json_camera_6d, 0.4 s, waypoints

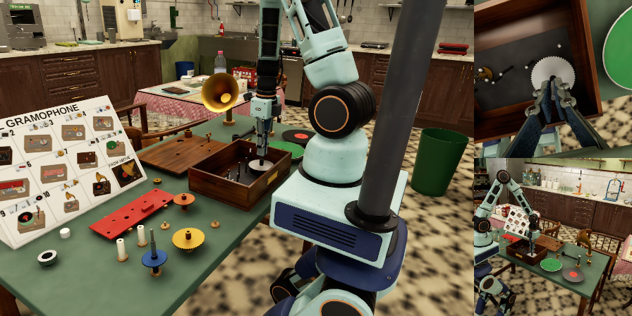R 86 -29 1087, -3 91 42, 53 -34 78, 7. Base. Camera 530, 3 -91 -42
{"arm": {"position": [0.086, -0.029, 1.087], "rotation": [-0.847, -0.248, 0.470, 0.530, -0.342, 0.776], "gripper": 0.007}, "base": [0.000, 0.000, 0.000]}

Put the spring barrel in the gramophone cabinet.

{"arm": {"position": [0.086, -0.027, 1.087], "rotation": [-0.847, -0.249, 0.470, 0.531, -0.343, 0.775], "gripper": 0.000}, "base": [0.000, 0.000, 0.000]}
